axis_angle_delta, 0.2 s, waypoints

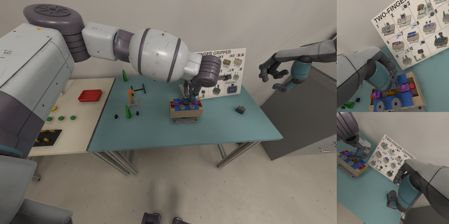R 614 -298 299, 0 0 -100, 90 43 0, 13, tips 24 34 133, 26 82 135, 9 54 93. L 686 -20 133, 2 1 -100, -90 -43 -2, 21, tips 22 -36 154, 34 -77 155, 9 -78 155. Base. Head 11 51. Camera 202 14 563, 62 12 -77, 18 -98 0

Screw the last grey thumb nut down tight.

right position: 0.0 0.0 0.0; gripper: 1.4; thumb: 0.0 0.0 0.0; index: -0.1 0.1 0.0; middle: 0.0 0.0 0.0
left position: 0.0 0.1 0.0; rotation: 0.00 0.00 -1.00 11.5; gripper: 1.7; thumb: 0.0 -0.1 0.0; index: 0.0 0.2 0.0; middle: 0.0 0.1 0.0
